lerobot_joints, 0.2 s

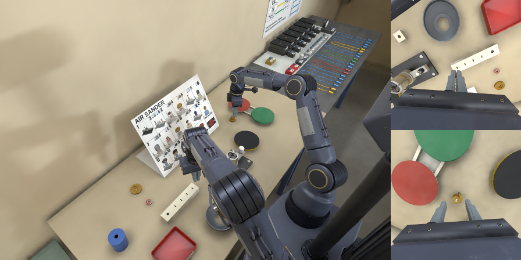R joints 18 44 3 60 -23 72 -50, 579 -404 62, 0 0 -100, -65 76 0, 46. L joints -26 26 -2 96 -19 67 1, 439 85 143, 0 0 -100, 53 85 0, 2. Torso joints 480. Base. Camera 89 508 969, 44 -54 -72, -77 -63 -1
{"right_j1.pos": 18.1, "right_j2.pos": 44.2, "right_j3.pos": 3.2, "right_j4.pos": 59.5, "right_j5.pos": -22.8, "right_j6.pos": 71.8, "right_j7.pos": -50.0, "right_grip.pos": 42, "left_j1.pos": -26.2, "left_j2.pos": 26.5, "left_j3.pos": -1.9, "left_j4.pos": 96.1, "left_j5.pos": -19.2, "left_j6.pos": 67.1, "left_j7.pos": 1.4, "left_grip.pos": 2, "t1.pos": 480.1, "forward.pos": 0.0, "left.pos": 0.0, "turn_left.pos": 0.0}

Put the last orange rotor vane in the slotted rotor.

{"right_j1.pos": 18.1, "right_j2.pos": 44.2, "right_j3.pos": 3.2, "right_j4.pos": 59.5, "right_j5.pos": -22.8, "right_j6.pos": 71.7, "right_j7.pos": -50.0, "right_grip.pos": 42, "left_j1.pos": -29.3, "left_j2.pos": 29.2, "left_j3.pos": 3.1, "left_j4.pos": 92.4, "left_j5.pos": -19.8, "left_j6.pos": 70.6, "left_j7.pos": -7.3, "left_grip.pos": 0, "t1.pos": 480.1, "forward.pos": 0.0, "left.pos": 0.0, "turn_left.pos": 0.0}
